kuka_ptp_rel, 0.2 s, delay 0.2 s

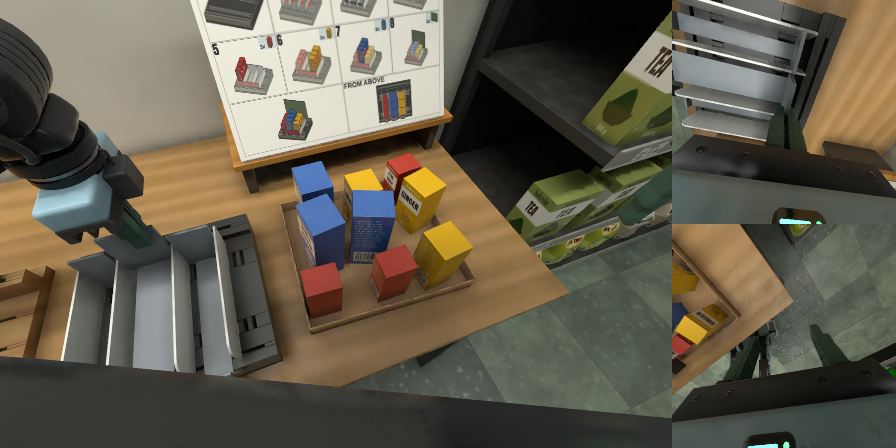R joints 131 70 -82 119 104 -105 52, 411 -341 1033, 0 0 -100, -1 -100 0, 70. L joints 143 66 -106 132 -78 88 -1, 377 279 965, -1 0 -100, 91 41 0, 3. Torso joints 387. Base. Camera 194 6 1279, 58 5 -81, 8 -100 0

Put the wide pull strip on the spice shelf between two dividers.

R: PTP_REL {A1 0.27, A2 -0.09, A3 0.18, A4 -0.07, A5 0.20, A6 -0.25, A7 0.08}
L: PTP_REL {A1 1.55, A2 -0.05, A3 -2.25, A4 0.12, A5 -0.20, A6 -1.07, A7 -0.23}
L: GRIP(0.0)
SET_torso({t1 -1.8})
